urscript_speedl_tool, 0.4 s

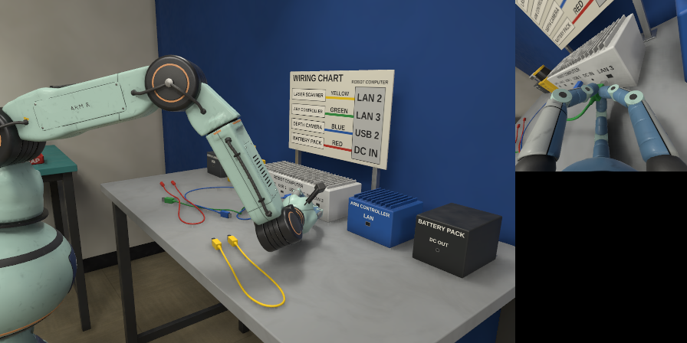R 130 330 950, 35 13 93, 34 91 -25, 6, tips 0 -13 147, 4 2 144, -14 9 147. Base. Camera 381, 0 24 97, 100 0 0

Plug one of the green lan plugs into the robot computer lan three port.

speedl(in_tool([0.012, 0.010, 0.026, 0.00, 0.00, 0.00]), a=5)
rq_move(255)
set_thumb([0.000, 0.000, 0.000])
set_index([0.000, 0.000, 0.000])
set_middle([0.000, 0.000, 0.000])
set_base([0.000, 0.000, 0.000])
